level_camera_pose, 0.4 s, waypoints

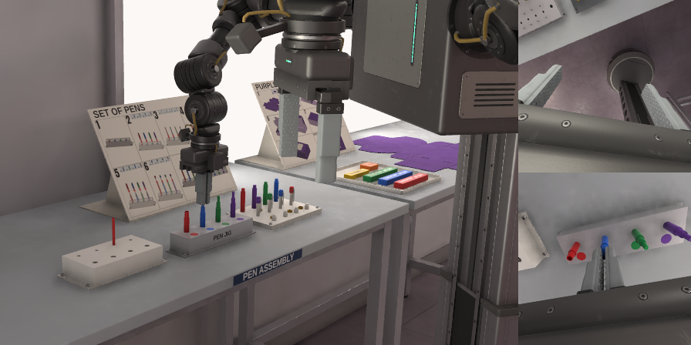R -111 496 1694, -2 100 1, 64 1 77, 5. L 58 194 836, 0 100 0, -29 0 96, 110. Base. Camera 1465, 1 25 97, 100 -3 0
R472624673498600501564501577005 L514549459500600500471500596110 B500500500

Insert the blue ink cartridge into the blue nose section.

R472625673498600501564501577000 L515549459
